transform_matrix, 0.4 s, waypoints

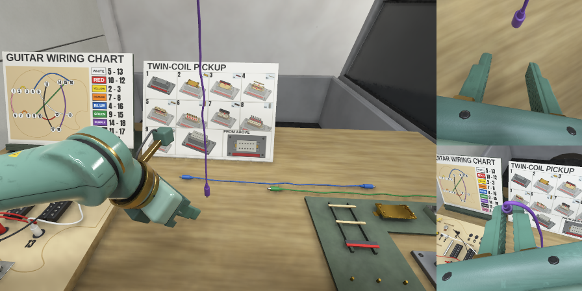R 517 -41 494, 89 15 -44, 17 -99 0, 10. L 478 -25 90, 31 -49 -82, -85 -53 0, 41. Base. Head -14 34. Camera 193 -21 417, 80 -20 -56, -24 -97 0
right matrix: 0.433 0.166 0.886 0.517 0.073 -0.986 0.149 -0.041 0.898 0.000 -0.439 0.494; gripper: 0.010
left matrix: 0.435 -0.847 0.305 0.478 -0.692 -0.531 -0.489 -0.025 0.576 0.001 -0.817 0.090; gripper: 0.041
base: 0.000 0.000 0.000
head: -0.243 0.593

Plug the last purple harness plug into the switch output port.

right matrix: 0.433 0.166 0.886 0.517 0.073 -0.986 0.149 -0.040 0.898 0.001 -0.439 0.494; gripper: 0.000
left matrix: 0.435 -0.847 0.304 0.480 -0.693 -0.531 -0.488 -0.031 0.575 0.002 -0.818 0.088
head: -0.242 0.593
